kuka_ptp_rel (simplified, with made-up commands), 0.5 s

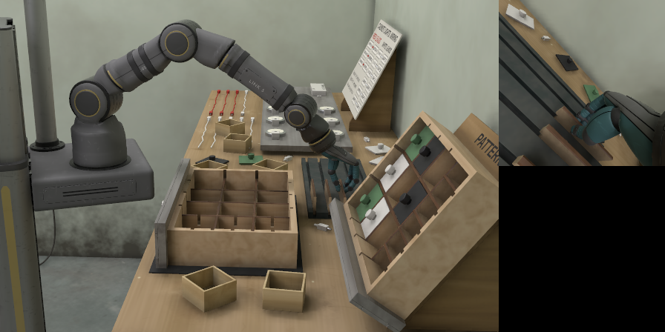R joints 30 49 0 76 17 20 -23, 592 -270 42, 0 0 -100, 94 -35 0, 0, tips 13 32 103, 18 44 105, 5 44 104. Torso joints 530. Base. Camera -85 -1601 593, 30 90 -32, 95 -31 1

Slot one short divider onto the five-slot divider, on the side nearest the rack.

PTP_REL {A1 -0.70, A2 -2.61, A3 -1.06, A4 -0.39, A5 -0.45, A6 3.01, A7 1.16}
SET_index({index_x -0.4, index_y -0.3, index_z 0.9})
SET_middle({middle_x 0.4, middle_y -1.1, middle_z 0.1})
